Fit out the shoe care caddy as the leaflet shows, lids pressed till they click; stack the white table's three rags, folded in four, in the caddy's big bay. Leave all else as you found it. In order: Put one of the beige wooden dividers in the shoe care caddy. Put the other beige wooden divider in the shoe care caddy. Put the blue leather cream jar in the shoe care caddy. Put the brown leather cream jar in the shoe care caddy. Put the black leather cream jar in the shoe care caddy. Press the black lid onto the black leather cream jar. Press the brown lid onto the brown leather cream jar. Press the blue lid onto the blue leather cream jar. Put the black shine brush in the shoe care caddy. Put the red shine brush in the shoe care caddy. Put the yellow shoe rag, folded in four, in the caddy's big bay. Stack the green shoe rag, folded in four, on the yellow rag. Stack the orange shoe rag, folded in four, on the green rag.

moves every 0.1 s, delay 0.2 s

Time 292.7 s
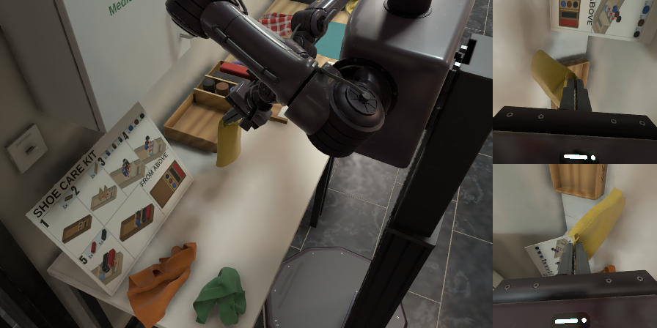C548 R497695484429571498568567469003e588628550 L488695466444575536432434531002e484588417

R501499498 L501499497
R500499497 L501500496
L500500497
hold
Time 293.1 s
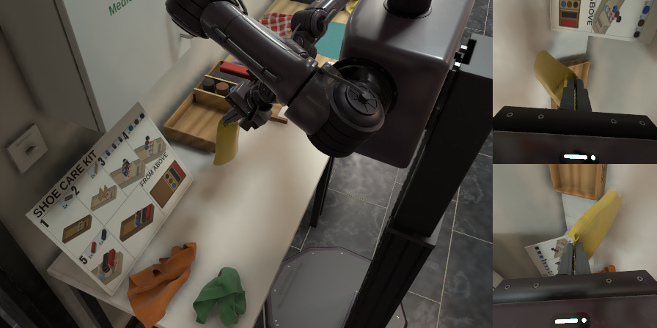C548 R497695484429571498568567469003e588628550 L488695465444575536432434531002e484588417

hold
hold
hold
hold
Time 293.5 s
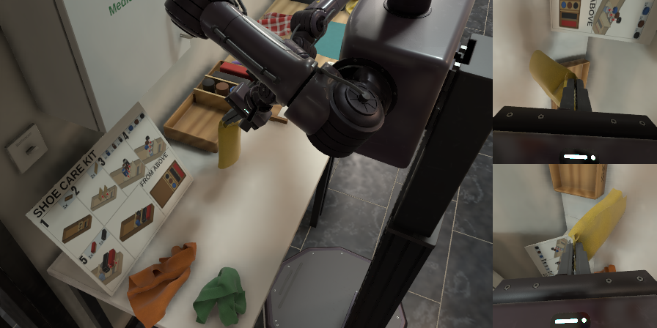C548 R497695484429571498568567469003e588628550 L488695465444575536432434531002e483588417

hold
hold
hold
hold
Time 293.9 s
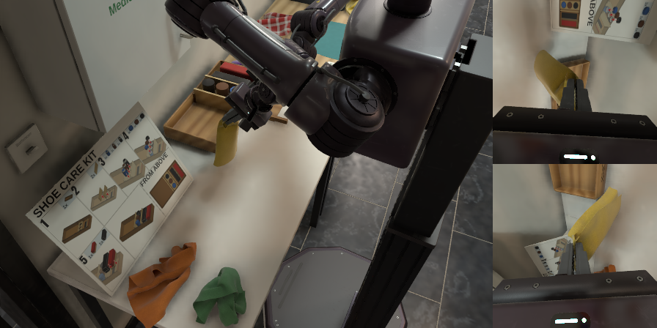C548 R497695484429571498568567469003e588628550 L488695465444575536432434531002e483588417

hold
hold
hold
hold
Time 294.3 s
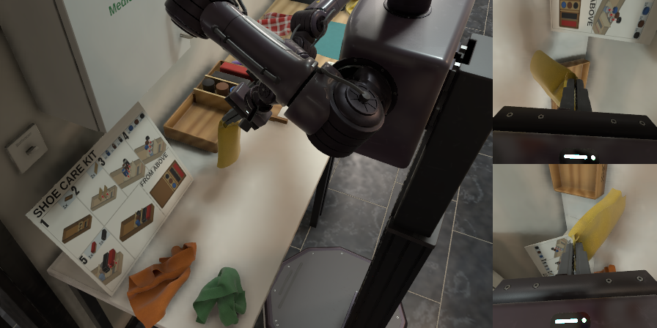C548 R497695484429571498568567469003e588628550 L488695465444575536432434531002e483588417

hold
hold
hold
hold
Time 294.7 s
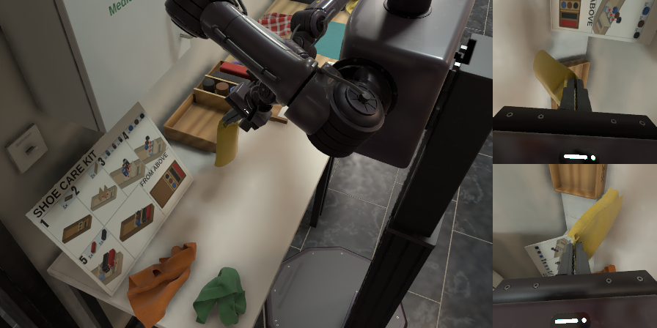C548 R497695484429571498568567469003e588628550 L488695465444575536432434531002e483588417

hold
hold
hold
hold
